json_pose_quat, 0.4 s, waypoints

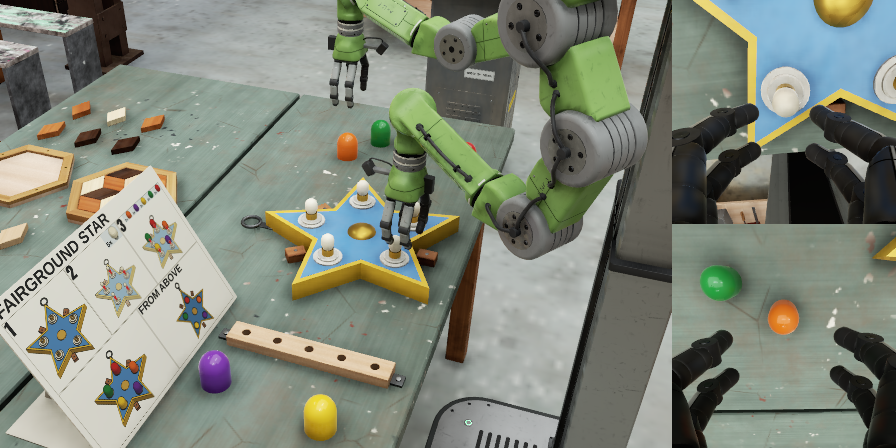R 559 -388 176, 0 0 -100, 0 100 0, 82, tips 18 -49 147, 18 49 147, -18 49 147, -18 -49 147. L 300 39 112, -1 0 -100, -14 -99 0, 40, tips 19 28 147, 18 -28 147, -18 -28 147, -18 27 147. Base. Camera 29 1187 941, 28 -77 -57, -94 -34 0
{"right": {"position": [0.559, -0.388, 0.176], "rotation": [0.001, 0.000, -1.000, -0.001], "gripper": 0.082, "thumb": [0.018, -0.049, 0.147], "index": [0.018, 0.049, 0.147], "middle": [-0.018, 0.049, 0.147], "ring": [-0.018, -0.049, 0.147]}, "left": {"position": [0.300, 0.039, 0.112], "rotation": [0.001, -0.997, 0.073, 0.003], "gripper": 0.040, "thumb": [0.019, 0.028, 0.147], "index": [0.018, -0.028, 0.147], "middle": [-0.018, -0.028, 0.147], "ring": [-0.018, 0.027, 0.147]}, "base": [0.000, 0.000, 0.000]}

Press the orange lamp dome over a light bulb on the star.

{"right": {"rotation": [0.001, 0.000, -1.000, 0.000], "index": [0.018, 0.050, 0.147], "middle": [-0.018, 0.050, 0.147], "ring": [-0.018, -0.050, 0.147]}, "left": {"position": [0.323, 0.078, 0.147], "rotation": [0.000, -0.999, -0.038, 0.002], "gripper": 0.043, "thumb": [0.019, 0.030, 0.147], "index": [0.018, -0.029, 0.147], "middle": [-0.018, -0.030, 0.147], "ring": [-0.018, 0.029, 0.147]}, "base": [0.000, 0.000, 0.001]}
